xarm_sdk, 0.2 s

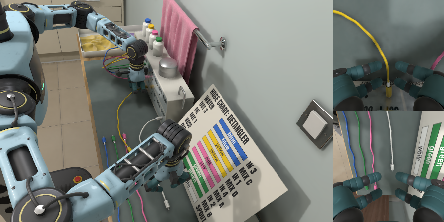R 417 -383 910, 0 0 -100, 100 0 0, 24, tips 19 -20 109, 19 20 109, -19 20 109, -19 -20 109. L 477 154 820, 0 0 -100, 2 100 0, 22, tips 19 19 109, 19 -19 109, -19 -20 109, -19 19 109. Base. Camera 224 -723 1590, 31 65 -69, 93 -34 10
right.set_servo_cartesian([416.7, -383.5, 910.4, 179.9, 0.1, 89.9])
right.set_gripper_position(183)
right.move_thumb(18.6, -20.0, 109.0)
right.move_index(18.6, 20.3, 109.3)
right.move_middle(-18.6, 20.3, 108.9)
right.move_ring(-18.6, -20.3, 109.3)
left.set_servo_cartesian([477.0, 153.8, 820.0, -179.9, 0.0, 179.0])
left.set_gripper_position(169)
left.move_thumb(18.6, 19.2, 109.0)
left.move_index(18.6, -19.2, 108.8)
left.move_middle(-18.6, -19.6, 108.7)
left.move_ring(-18.6, 19.3, 108.8)
base.move(0.0, 0.0, 0.0)

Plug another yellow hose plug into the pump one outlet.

right.set_servo_cartesian([416.6, -383.3, 910.5, 179.9, 0.1, 89.9])
right.move_thumb(18.6, -20.4, 109.0)
right.move_index(18.6, 20.8, 108.8)
right.move_middle(-18.6, 20.6, 108.8)
right.move_ring(-18.6, -20.9, 108.6)
left.set_servo_cartesian([485.6, 153.4, 819.9, -179.9, 0.2, 179.0])
left.set_gripper_position(172)
left.move_thumb(18.6, 18.9, 108.8)
left.move_index(18.6, -20.1, 108.5)
left.move_middle(-18.6, -19.4, 108.5)
left.move_ring(-18.6, 20.1, 108.8)
